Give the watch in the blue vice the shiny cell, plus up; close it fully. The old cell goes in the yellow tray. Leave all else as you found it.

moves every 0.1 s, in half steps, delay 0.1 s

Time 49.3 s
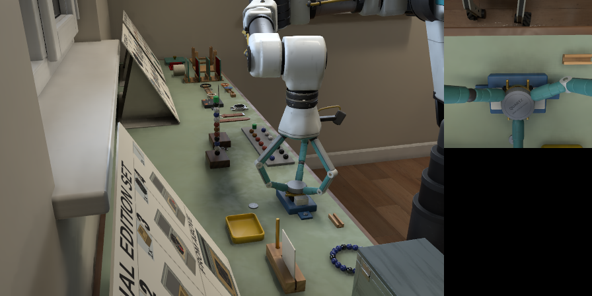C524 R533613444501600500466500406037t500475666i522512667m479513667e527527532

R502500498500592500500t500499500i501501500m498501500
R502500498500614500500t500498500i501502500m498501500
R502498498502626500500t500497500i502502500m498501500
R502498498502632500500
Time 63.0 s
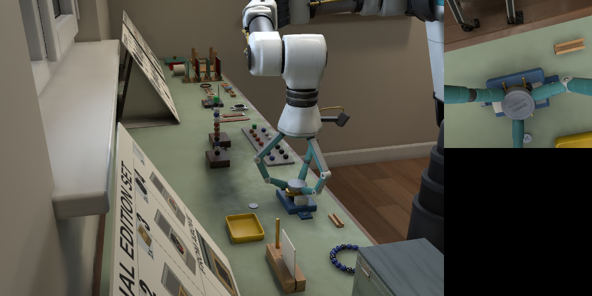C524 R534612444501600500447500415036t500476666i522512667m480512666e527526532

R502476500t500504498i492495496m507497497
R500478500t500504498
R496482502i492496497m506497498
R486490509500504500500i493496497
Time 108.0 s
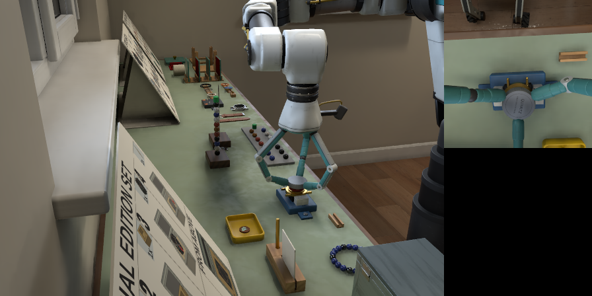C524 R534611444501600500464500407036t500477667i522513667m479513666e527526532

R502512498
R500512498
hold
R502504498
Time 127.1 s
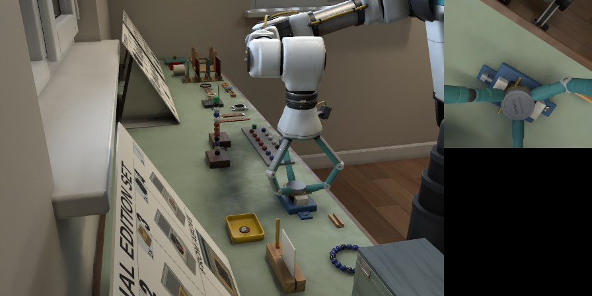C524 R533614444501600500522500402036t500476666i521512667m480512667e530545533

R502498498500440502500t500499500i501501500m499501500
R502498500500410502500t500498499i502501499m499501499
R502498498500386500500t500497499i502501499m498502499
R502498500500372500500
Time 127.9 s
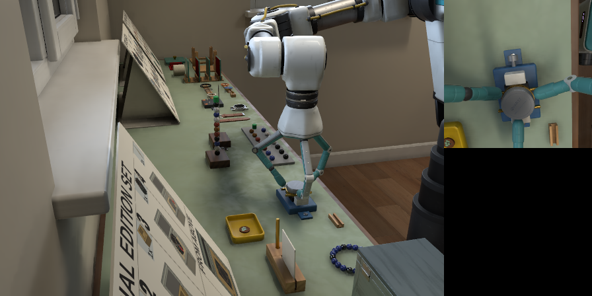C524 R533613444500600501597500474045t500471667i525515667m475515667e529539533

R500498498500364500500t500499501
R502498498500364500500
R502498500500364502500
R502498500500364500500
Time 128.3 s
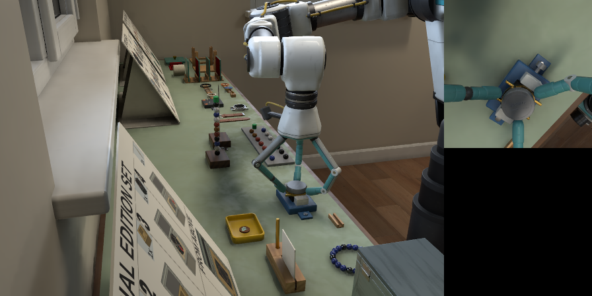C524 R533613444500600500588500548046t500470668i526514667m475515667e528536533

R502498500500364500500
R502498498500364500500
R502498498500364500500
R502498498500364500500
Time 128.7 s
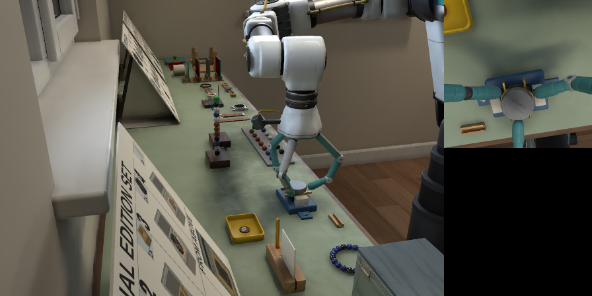C524 R533613444499600500540500592046t500470668i526514667m475515667e528534533

R502498498500366500500
R502498498500366500500
R502498498500364500500
R502498498500364500500
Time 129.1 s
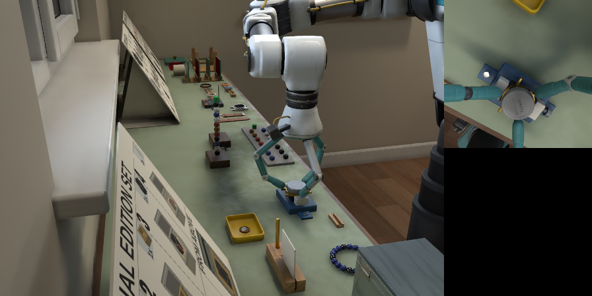C524 R533613444500600500466500594046t500470668i526514667m475515667e527532532

R502498500500364500500
R502498500500364500500
R502498500500366500500
R502498498500378500500
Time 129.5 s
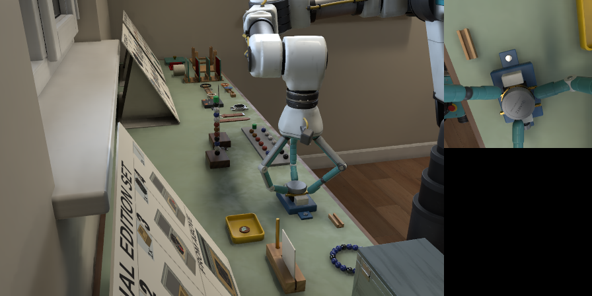C524 R533613444500600499411500545046t500470668i526514667m475515667e527530532

R502498498500398500500
R502498498500432500500
R502498498500462500500
hold
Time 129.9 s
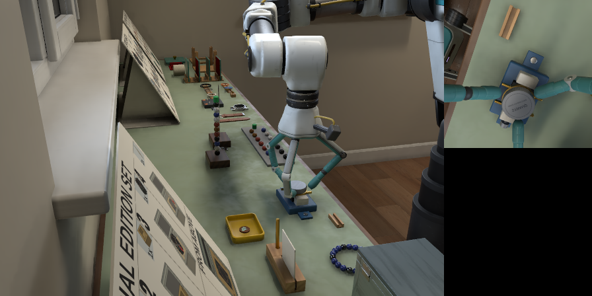C524 R534613444500600499401500487046t500470668i526514667m475515667e527528532

hold
hold
hold
R500498498500504500500t500505500i496498500m504497500
R500498498500512500500
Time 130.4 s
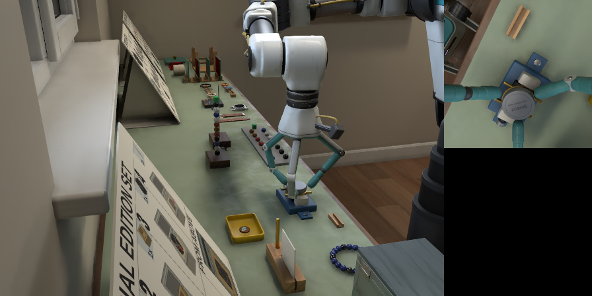C524 R534613444500600499402500480046t500470668i526514667m475515667e527528532

R500498498500534500500t500505500i496498500m504497500
R502498498500562500500t500501500i499500500m501500500
R502500498500594500500t500508496i491495496m509495496
R500500498500616500500t500516491i483490490m517489490
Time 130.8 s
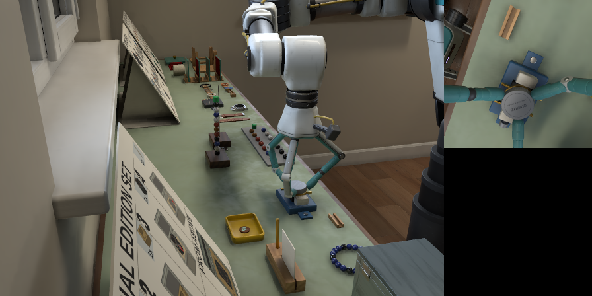C524 R533613444500600499400500501038t500474668i522513668m478513668e527529532

R500500498500630500500t500521487i477487485m523485485
R500498498500636500500i478488487
R502496500500640500500t500519489
R502496500500640500500
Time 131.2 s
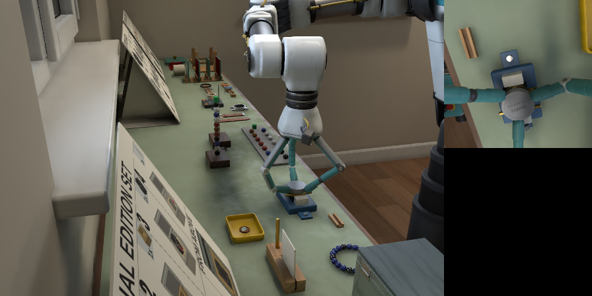C524 R533613444500600499425500566035t500477666i520512666m479513666e527531532

R502496500500640500500
R502496498500640500500
R502496498500640500500
R502496498500640500500
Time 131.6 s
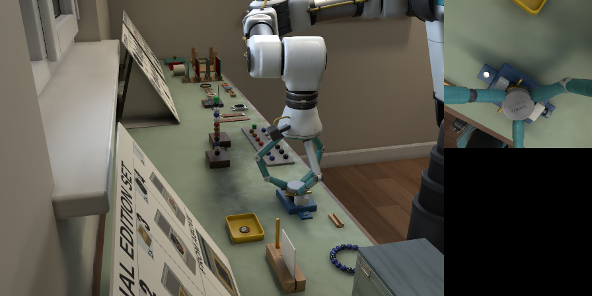C524 R533613444499600500493500600035t500477666i520512666m479513667e527533532

R502496498500640500500
R502496498500640500500
R502496498500640502500
R502496498500640502500
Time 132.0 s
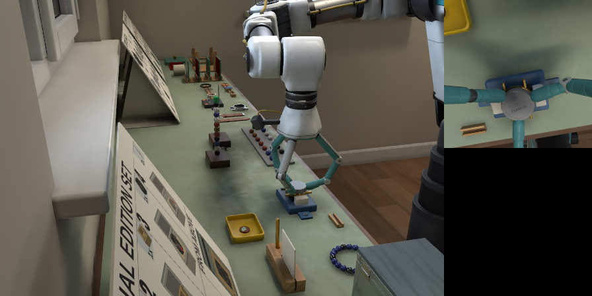C524 R533613444500600500565500576035t500477666i520512666m479513667e528536533

R502496498500640502500
R502496498500640500500
R502496498500630500500
R502496498500620500500t500517491i478487487m523485485
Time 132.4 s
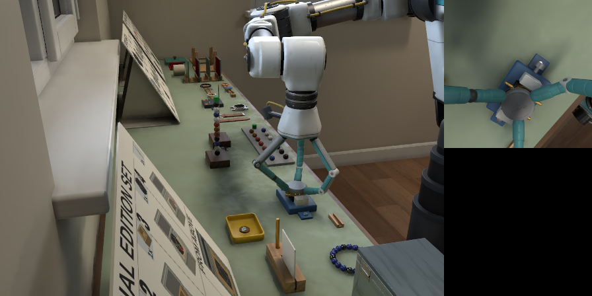C524 R533613444500600501600500508035t500477666i520512666m479513667e529539533

R502496498500604500500
R502496498500592500500t500516492i480489489m521486487
R500496498502580500500t500513494i484491491m517488489
R500496498502570500500t500515493i481489490m520486488
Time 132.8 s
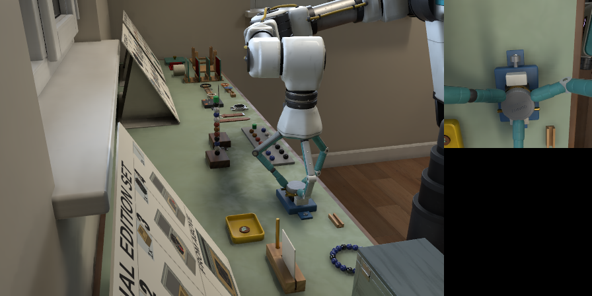C524 R533613444500600500588500452035t500477666i520512666m479513667e529541533

R500496498502564500500t500517492i479488488m522485486
R500496498500558502500t500518491i477488487m522484485
R500496498500556502500
R502496498500554502500i476490487m521483485
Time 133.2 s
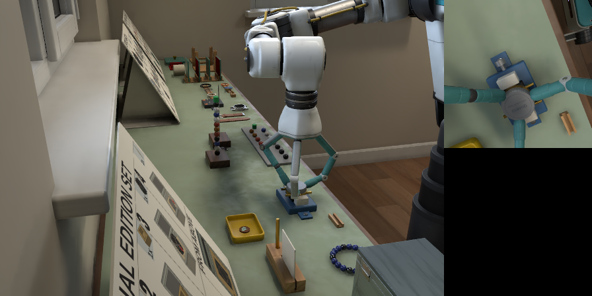C524 R533613444501600500566500425035t500477666i521511666m480514667e529543533

R502496498500554500500
R502496498502552500500
R500496498502544500500
R500496498502534500500t500517491i475493487m519480485
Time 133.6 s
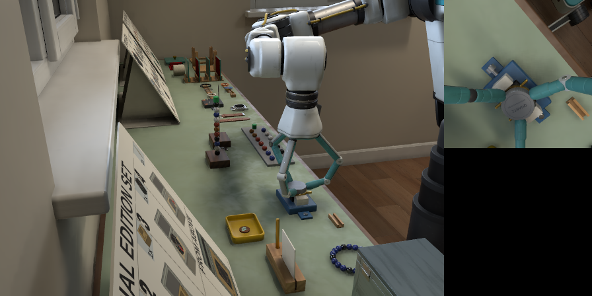C524 R533613444501600500544500410035t500477666i522509666m481516667e530544533

R502496498500526500500
R502498498500494500500i473496486m518478485
hold
Ri473498486m518477485
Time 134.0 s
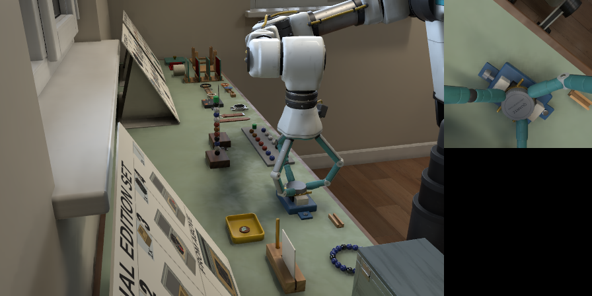C524 R534613444501600500532500405035t500477666i523507667m481517666e530545533

hold
hold
Rt500511495i484496493m513488492
Rt500502499i497499499m503497499
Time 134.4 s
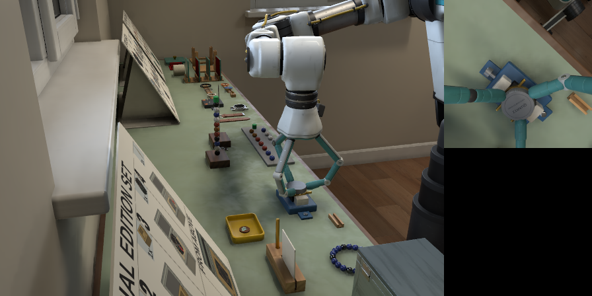C524 R533613444501600500538500408036t500476666i523508667m481515667e530544533

Rt500499500i501500500m500500501
Rt500499500i501501500m499501500
Rt500498500i501501500m498501500
Rt500498500i501502500m497501500
Rt500496501i503502500m497501500
Rt500498501
Rt500499500i502502500m498500500
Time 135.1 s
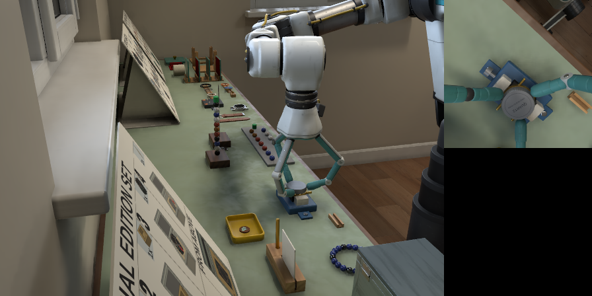C524 R533613444501600501538500407044t500472667i527510667m477517667e530544533

Rt500499500i500503500m498499500
Ri499503500m498498500
R502492500
R502486500i499502500m499499500
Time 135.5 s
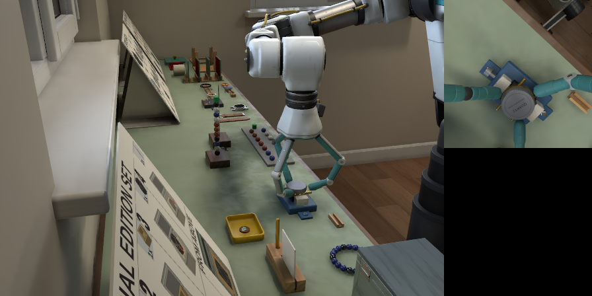C524 R533613444501600501538500407047t500471667i527513667m475516667e530544533

R502476498
R502466498
R504452498
R504440500
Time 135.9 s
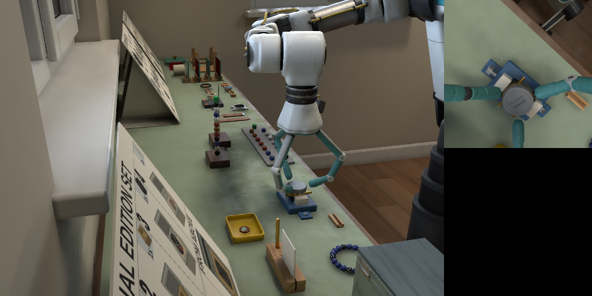C524 R533610444501600501537500407047t500470667i526515667m474515667e529542533

R502428500
R502424500
R502430500
R502440498
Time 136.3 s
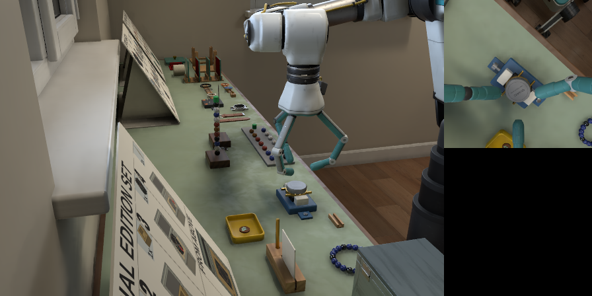C524 R533599445501600500538500407047t500470667i526515667m474515667e528536532

R502454498
R502466498
hold
hold
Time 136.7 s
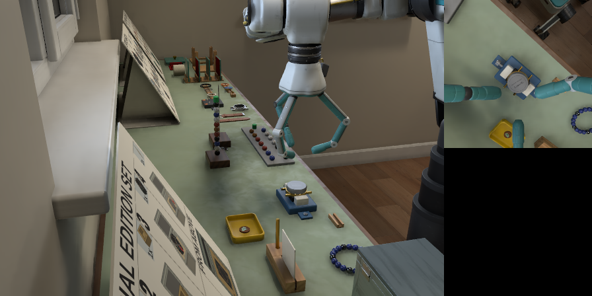C524 R534592445501600501538500407047t500470667i526515667m474515667e528534532

hold
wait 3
R500498498
hold
hold
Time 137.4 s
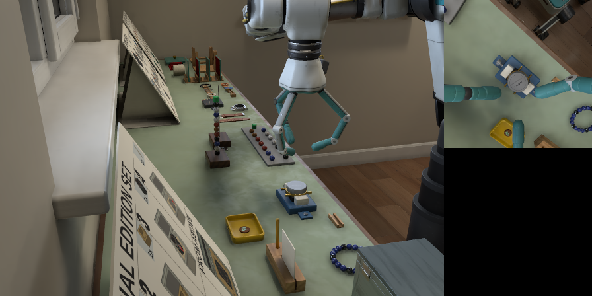C524 R533591445501600501538500407047t500470667i526515667m474515667e528533532

hold
hold
hold
hold
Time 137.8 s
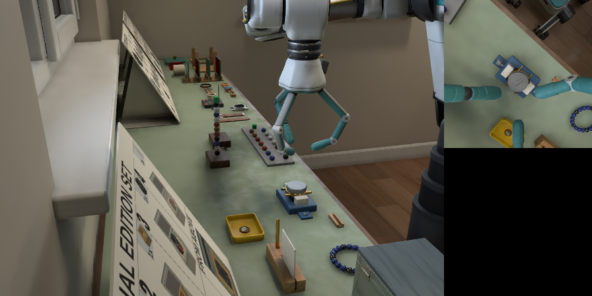C524 R533591445501600501538500407047t500470667i526515667m474515667e528533532

hold
hold
hold
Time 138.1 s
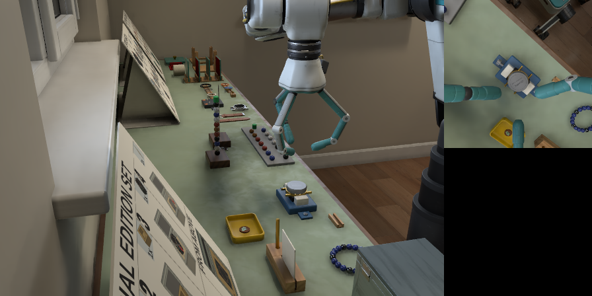C524 R533591445501600501538500407047t500470667i526515667m474515667e528533532

hold
hold
hold
hold
hold
hold
hold
hold
hold
hold
hold
hold
hold
hold
hold
hold
hold
R502500498
done
